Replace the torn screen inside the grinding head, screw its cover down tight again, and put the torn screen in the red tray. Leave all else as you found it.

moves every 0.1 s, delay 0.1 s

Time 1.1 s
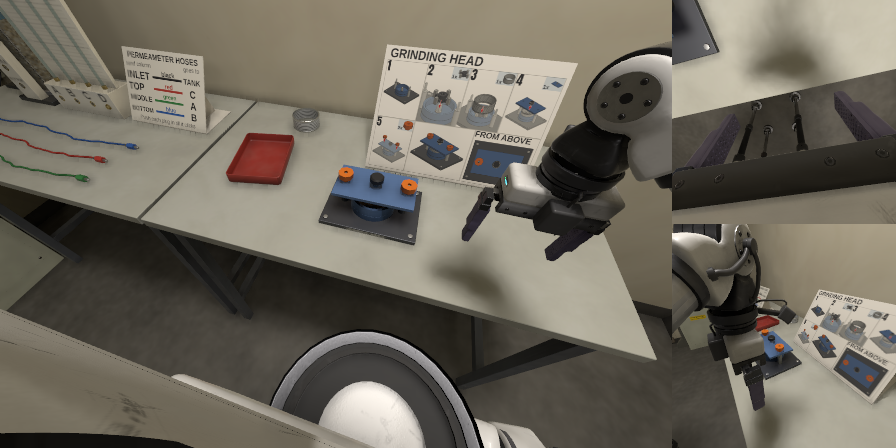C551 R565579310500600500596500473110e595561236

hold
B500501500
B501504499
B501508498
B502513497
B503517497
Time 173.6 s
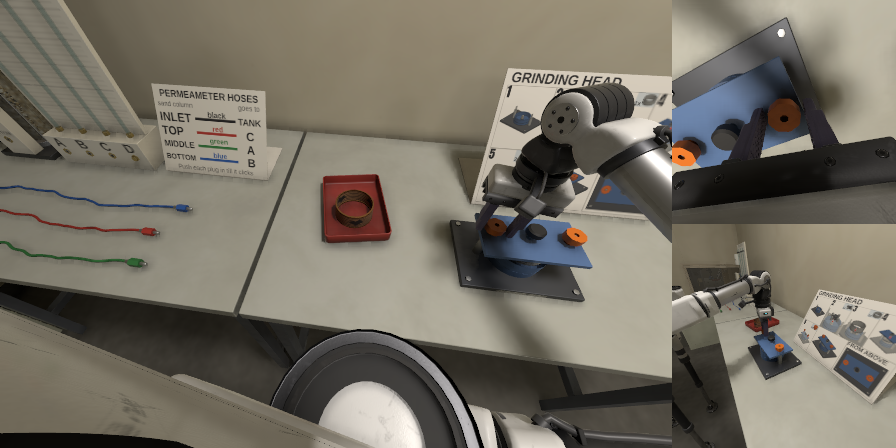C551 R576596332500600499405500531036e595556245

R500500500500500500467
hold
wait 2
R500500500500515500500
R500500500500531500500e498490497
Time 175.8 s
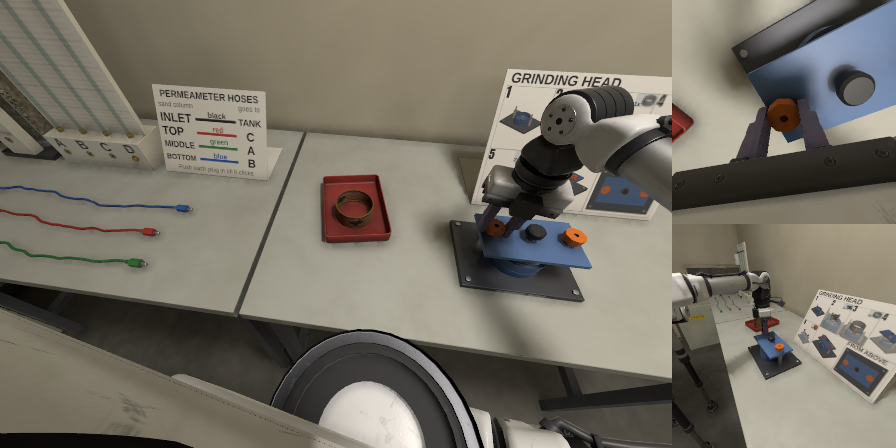C551 R575596331500600501590500457032e591541242

R499500500500559500500e500500500
R499500499500559500500e501503500
R500500499500559500500e501504501
R500500499500559501500
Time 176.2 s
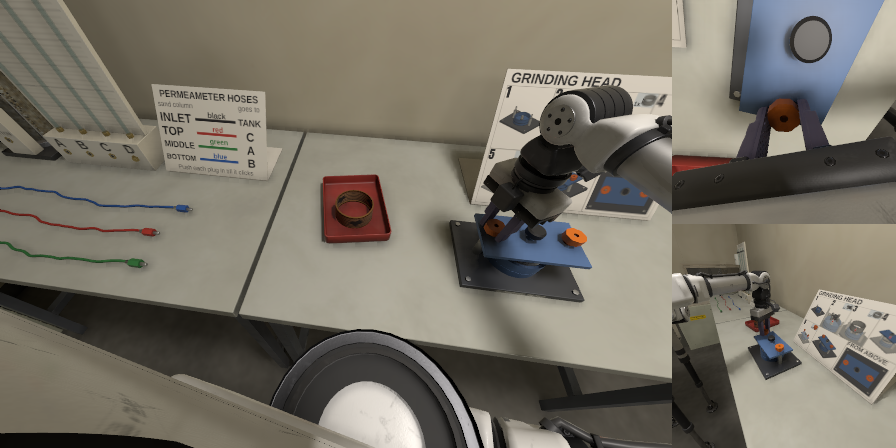C551 R575596331501600501527500404032e591541242

R500500500500559500500e501502500
R499500500500557500500
R499500500500549500500
R500500500500539500514
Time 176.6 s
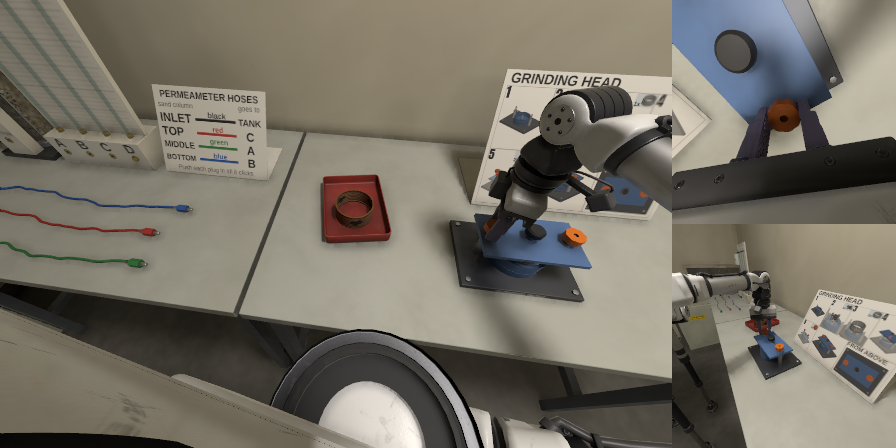C551 R575596331501600500447500415032e591541242

R500500500500522500500
R500500500500508500500
hold
R500500500500498500500
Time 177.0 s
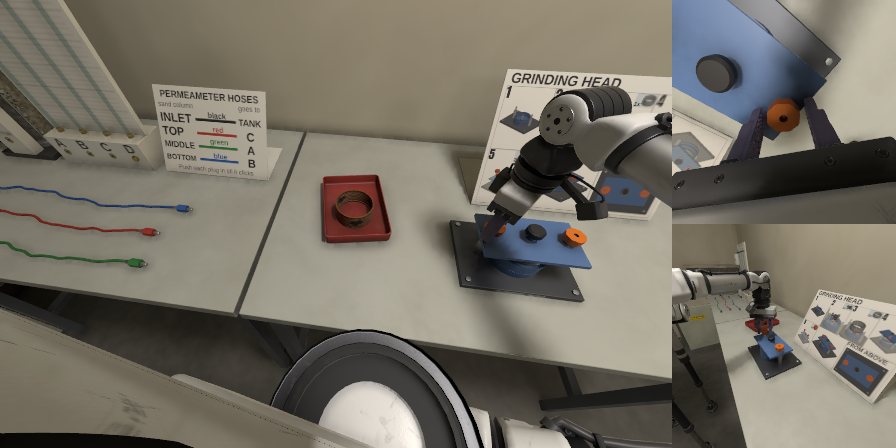C551 R575596332501600500426500433046e590538242

R500500500500486500500
R500500500500471500500e504510500
R500500500500456500500
R500500500500446500500e506518502
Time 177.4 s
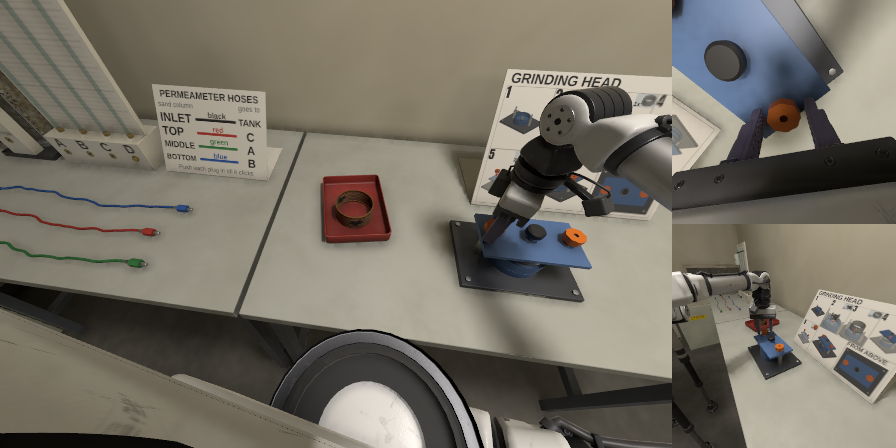C551 R575596331501600500448500415046e591540242

R500501500500442500500
R500500500500441500500e506520503
R500500500500441500500
R500500500499442500500e505517504
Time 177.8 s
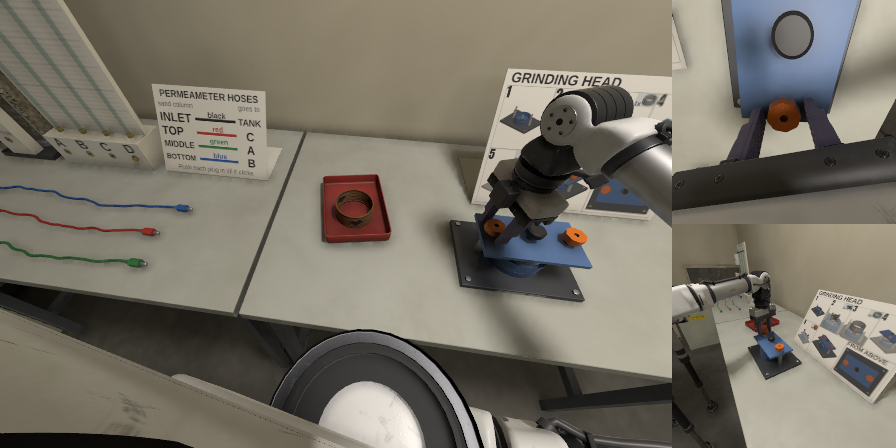C551 R575596331500600501529501404046e593548243

R500500500499442500500e503511504
R500500500500441500500e499497500
R500500500500441500500e500500499
R500500500500441500500e501503501
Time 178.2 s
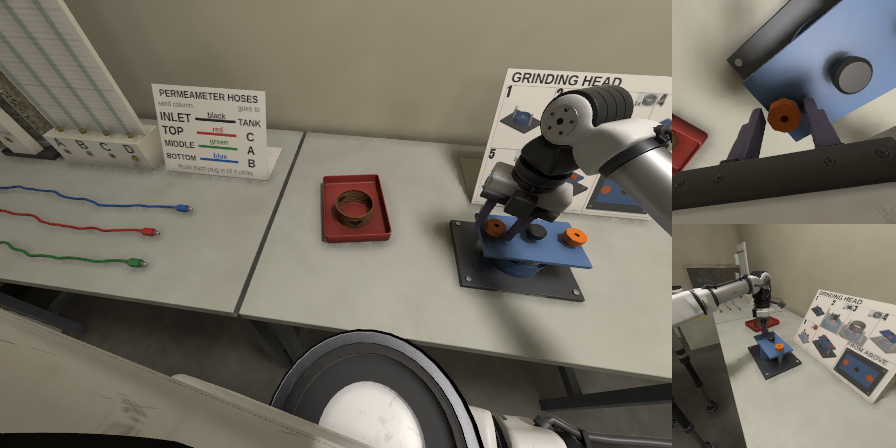C551 R575596331500600500591500459046e594552244

R500501500500441500500e500499500
R500500500500441500500e500500500
R500500499500441500500e499497499
R500500500500441500500e499497500
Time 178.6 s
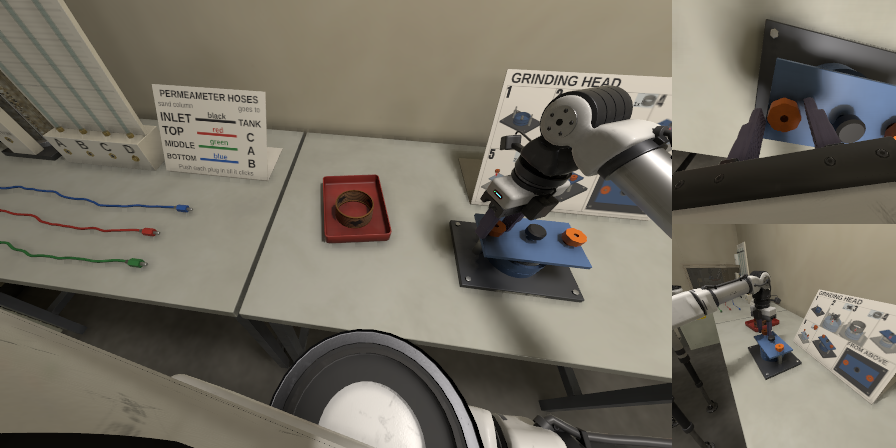C551 R575596330499600500591501542046e595553244

R500500500500441500500
R500500501500441500500e500499500
R500501501500441500500e499495500
R500499499500442500500
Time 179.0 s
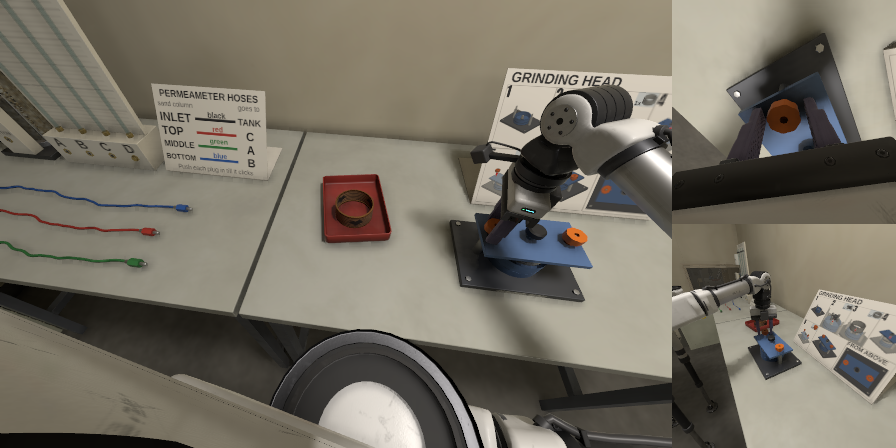C551 R576596331500600500528500596046e595553244

R499500499500441500500e500501499
R500500500501441500500e499497498
R500499500501441500500e499496498
R500500500500443500500e499496500
